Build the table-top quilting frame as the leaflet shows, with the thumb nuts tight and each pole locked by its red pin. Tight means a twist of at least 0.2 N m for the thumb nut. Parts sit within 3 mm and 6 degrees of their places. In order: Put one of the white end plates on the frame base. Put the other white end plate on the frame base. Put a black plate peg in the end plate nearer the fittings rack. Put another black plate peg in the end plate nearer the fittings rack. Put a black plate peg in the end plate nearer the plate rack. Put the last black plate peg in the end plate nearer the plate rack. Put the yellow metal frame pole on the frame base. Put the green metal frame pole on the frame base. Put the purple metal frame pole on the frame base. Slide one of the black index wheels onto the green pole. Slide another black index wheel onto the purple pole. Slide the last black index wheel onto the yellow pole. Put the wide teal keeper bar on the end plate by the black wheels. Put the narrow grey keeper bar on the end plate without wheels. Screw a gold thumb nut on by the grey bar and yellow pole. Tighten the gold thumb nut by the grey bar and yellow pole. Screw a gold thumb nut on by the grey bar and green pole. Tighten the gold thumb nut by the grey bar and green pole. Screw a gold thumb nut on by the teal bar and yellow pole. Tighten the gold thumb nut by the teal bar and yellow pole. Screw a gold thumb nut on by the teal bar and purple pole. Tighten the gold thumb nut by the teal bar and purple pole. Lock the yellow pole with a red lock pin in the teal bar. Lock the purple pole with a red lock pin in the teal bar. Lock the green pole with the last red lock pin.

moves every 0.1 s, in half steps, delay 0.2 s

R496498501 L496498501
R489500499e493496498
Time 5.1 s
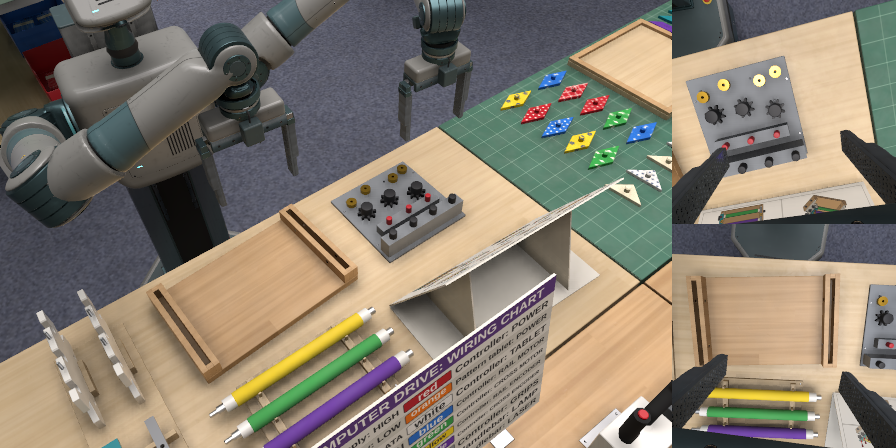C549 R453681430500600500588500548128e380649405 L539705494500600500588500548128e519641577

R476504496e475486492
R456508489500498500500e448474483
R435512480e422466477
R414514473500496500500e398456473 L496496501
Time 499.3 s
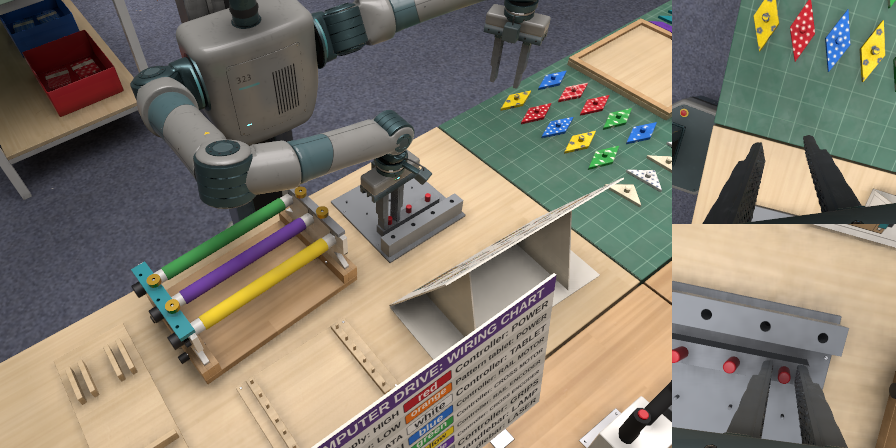C549 R515753467500600500421500439026e440670429 L588712538500600500586500448045e593683613

hold
hold
hold
hold
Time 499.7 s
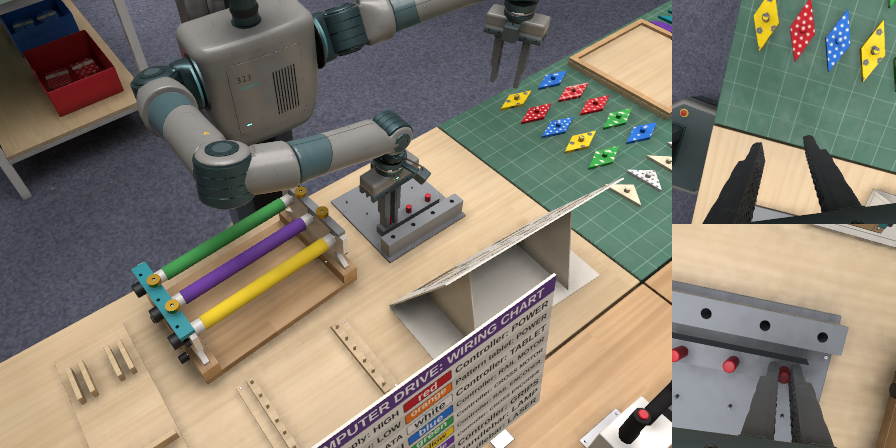C549 R515753467500600500421500439012e440670429 L588712538500600500586500448045e593683613

R498488501
R499480502
R499472502
R498470501
R498468501e502480506
R498468501
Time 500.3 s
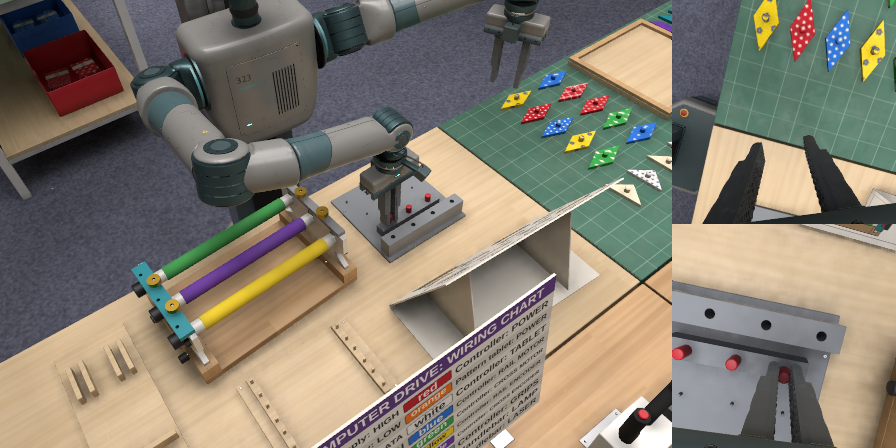C549 R515750467500600500421500439012e439669430 L588712538500600500586500448045e593683613

R498464501
R498458501
R496442501
R497424503
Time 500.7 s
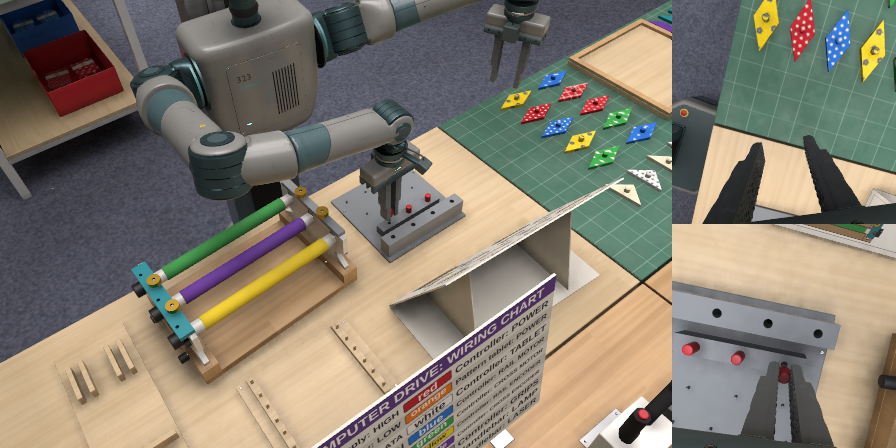C549 R515745467500600500421500439012e439666430 L588712538500600500586500448045e593683613

R497408503
R492400502
R482400494
R468402488
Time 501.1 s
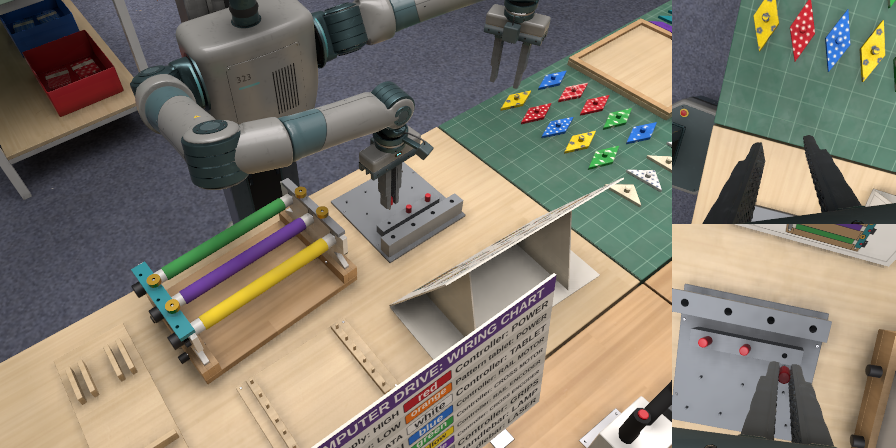C549 R515734467501600500421500439012e437659432 L588712538500600500586500448045e593683613

R453402477
R441406472
R430414462
R424428456501500502500
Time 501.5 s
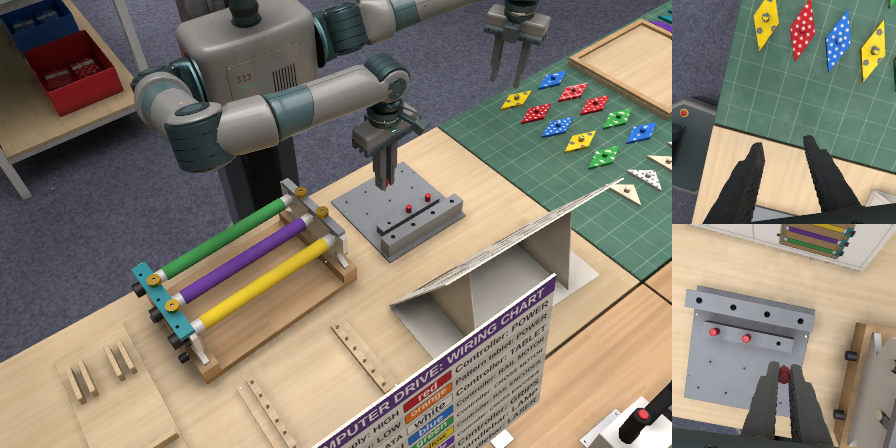C549 R511718465501600500421500439012e432651432 L589712538500600500586500448045e593683613

R415452444
R406474431
R404492424
R402500418e397516471
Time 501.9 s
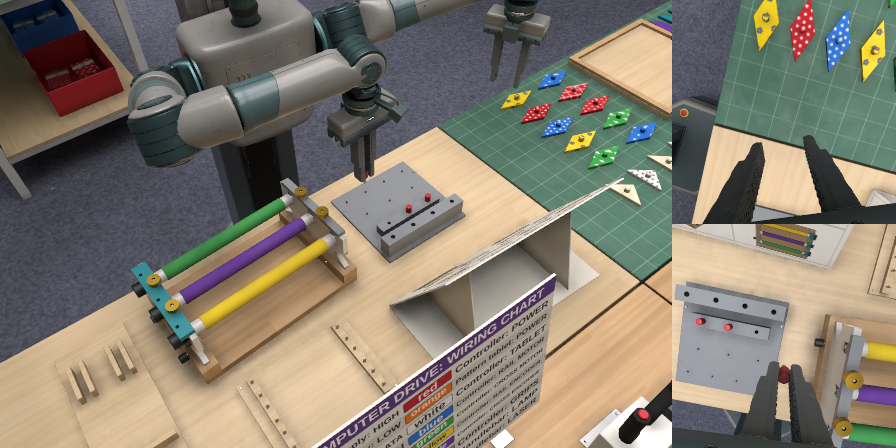C549 R500706458501600500421500439012e419646429 L588712538500600500586500448045e593683613

R402500416
R401498414
R401496414
R401498412
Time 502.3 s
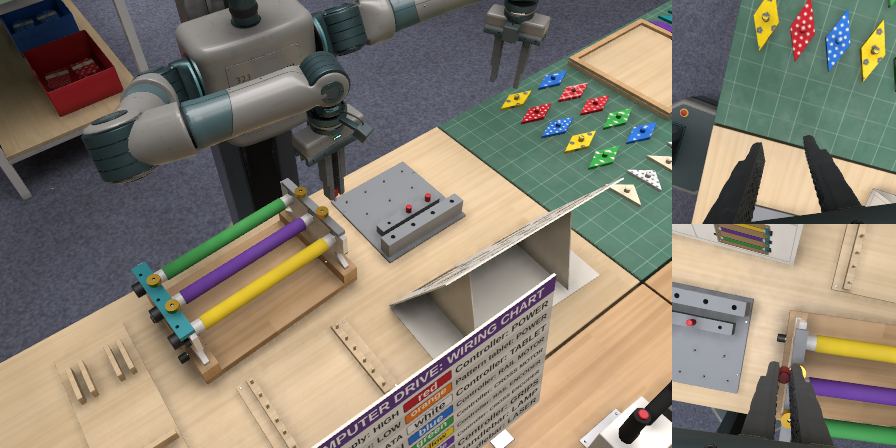C549 R484705445500600500421500439012e402648424 L588712538500600500586500448045e593683613

R401498412
R399498413
R400498416
R402500418e414522502
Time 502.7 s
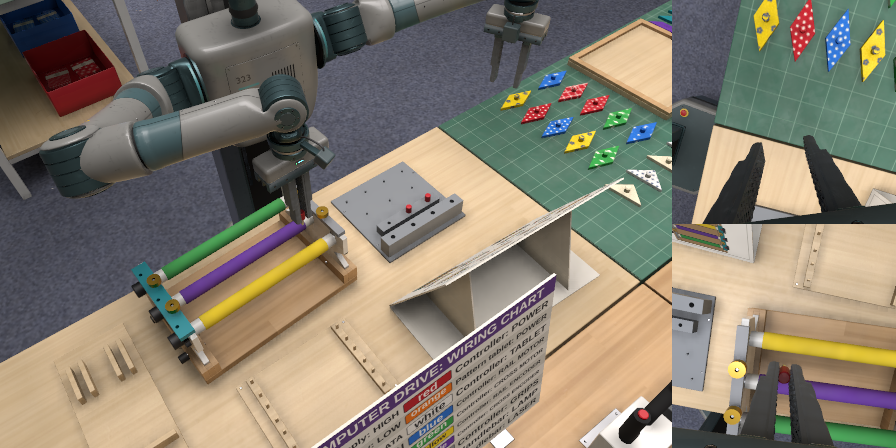C549 R468705430500600500421501439012e384653421 L588712538500600500586500448045e593683613

R402498418
R404496415
R403496414
R401498412e435520511
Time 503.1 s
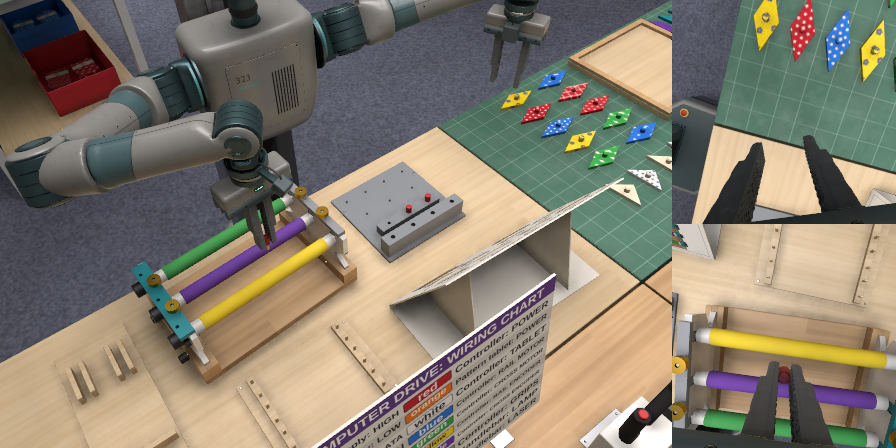C549 R452705416500600500421500439012e369657421 L588712538500600500586500448045e593683613

R401500414e435504519
R403500420
R410500430
R420502440
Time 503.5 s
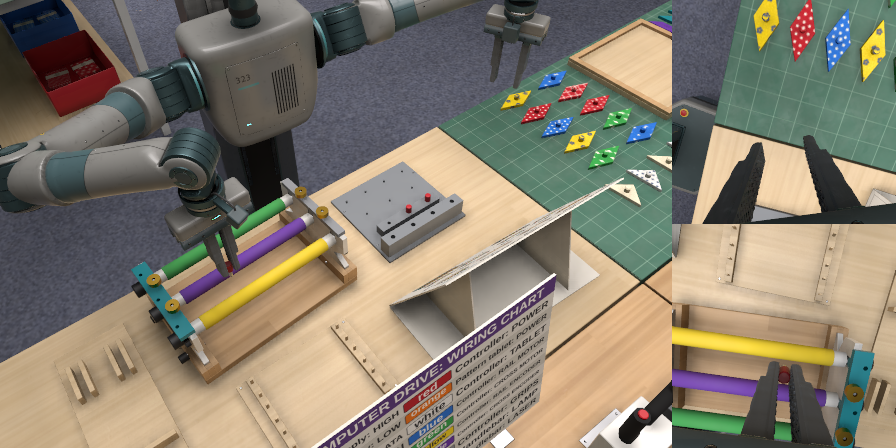C549 R436705401500600501421501439012e357660423 L588712538500600500586500448045e593683613

R434506451
R444510461e473510507
R451514469
R452516475
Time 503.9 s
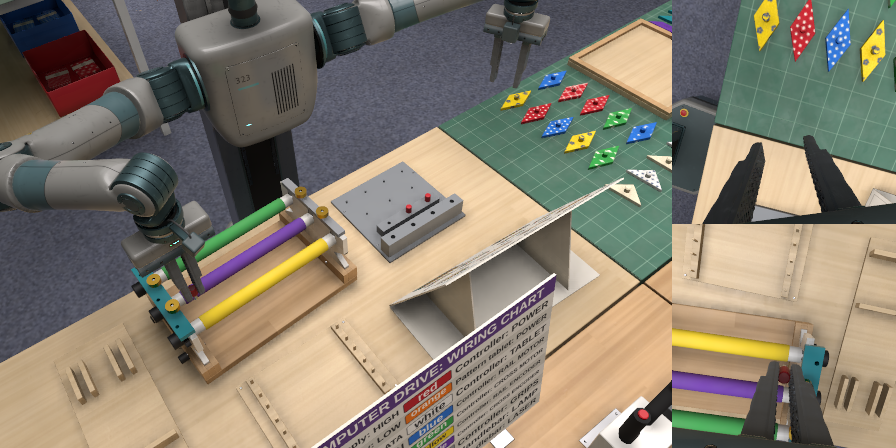C549 R423705390500600500421501439012e349662425 L588712538500600500586500448045e593683613

R460516480
R469512485
R481508490
R491502496
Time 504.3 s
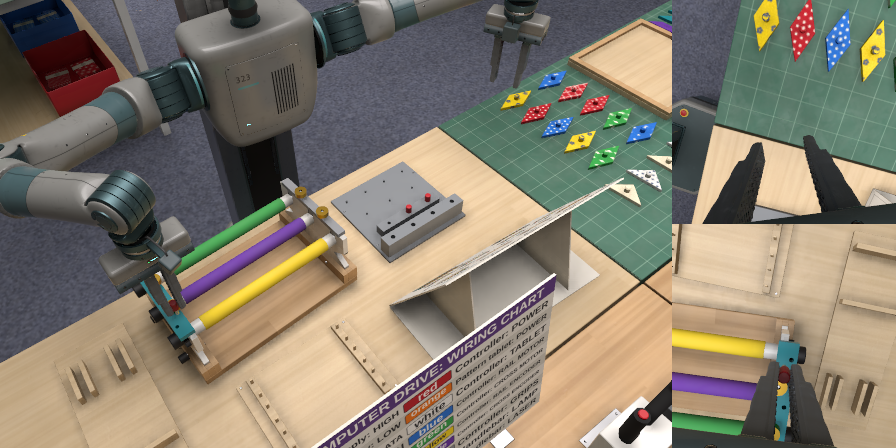C549 R415708385500600500421500439012e345664426 L588712538500600500586500448045e593683613

hold
hold
hold
hold
hold
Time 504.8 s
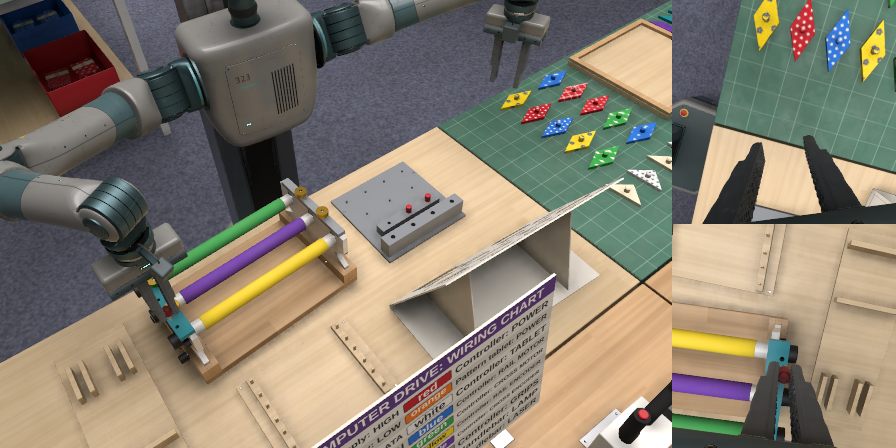C549 R413709384500600500421500439012e343665427 L588712538500600500586500448045e593683613

R501498502
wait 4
R499506502
R499514504
R499520504
R499520504
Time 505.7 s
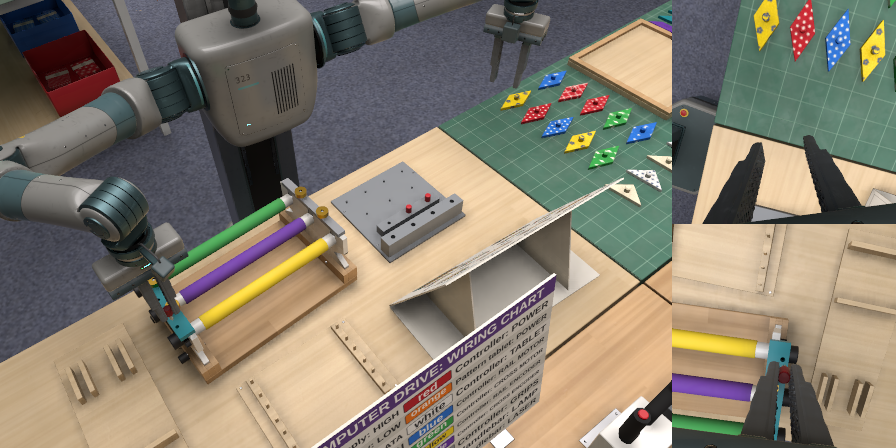C549 R414709384500600500421500439012e344665426 L588712538500600500586500448045e593683613

R499516504
R501514502
R501512502
R499512502
